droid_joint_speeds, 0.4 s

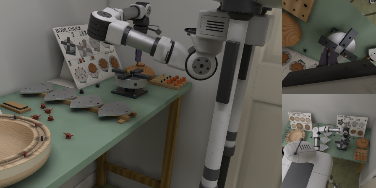R joints -23 103 78 112 74 96 44, 603 -255 154, 1 0 -100, -71 71 -1, 7. Torso joints 605. Base. Camera -36 1031 468, 41 -86 -32, -89 -45 8

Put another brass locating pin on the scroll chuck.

[-0.11, -0.06, 0.05, 0.10, 0.06, -0.05, 0.03, 1.00, 0.000, 0.000, 0.000, 0.000]
